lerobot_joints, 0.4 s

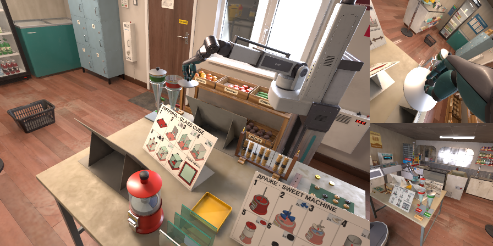R joints -40 104 184 -31 -83 55, 654 394 401, 0 -1 -100, 96 -30 0, 14, tips 15 32 121, 22 60 122, 4 62 123, -13 56 120, -28 57 108. Torso joints 714. Base. Camera 386 1502 845, 19 -81 -55, -96 -28 7
{"j1.pos": -39.7, "j2.pos": 104.3, "j3.pos": 183.7, "j4.pos": -30.6, "j5.pos": -83.2, "j6.pos": 54.8, "grip.pos": 15, "thumb_x.pos": 15.5, "thumb_y.pos": 31.7, "thumb_z.pos": 121.5, "index_x.pos": 22.1, "index_y.pos": 59.7, "index_z.pos": 122.2, "middle_x.pos": 3.6, "middle_y.pos": 61.6, "middle_z.pos": 123.2, "ring_x.pos": -12.8, "ring_y.pos": 55.7, "ring_z.pos": 119.5, "little_x.pos": -27.9, "little_y.pos": 57.1, "little_z.pos": 107.5, "t1.pos": 713.9, "forward.pos": 0.0, "left.pos": 0.0, "turn_left.pos": 0.0}

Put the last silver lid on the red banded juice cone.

{"j1.pos": -30.7, "j2.pos": 103.8, "j3.pos": 218.2, "j4.pos": -28.8, "j5.pos": -80.4, "j6.pos": 51.1, "grip.pos": 0, "thumb_x.pos": 16.7, "thumb_y.pos": 52.7, "thumb_z.pos": 113.2, "index_x.pos": 20.7, "index_y.pos": 47.6, "index_z.pos": 118.4, "middle_x.pos": 4.6, "middle_y.pos": 49.7, "middle_z.pos": 117.7, "ring_x.pos": -12.8, "ring_y.pos": 55.6, "ring_z.pos": 119.5, "little_x.pos": -27.8, "little_y.pos": 57.0, "little_z.pos": 107.8, "t1.pos": 713.9, "forward.pos": -0.2, "left.pos": 0.1, "turn_left.pos": 0.0}
